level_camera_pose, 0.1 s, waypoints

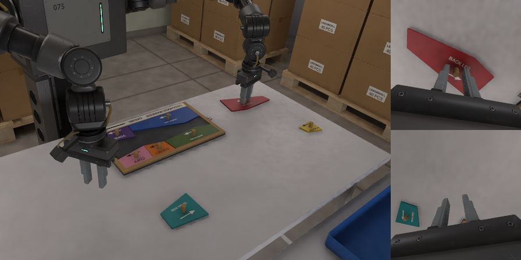R -192 592 627, 0 100 0, -95 0 31, 28. L 247 669 1210, 0 100 0, -63 0 -78, 28. Base. Camera 691, 4 57 82, 100 -8 0
R452648407500600500405500531028 L562667552500600500437500422028 B500500500

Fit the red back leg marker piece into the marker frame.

L562667553500600500436500423000 B501500501
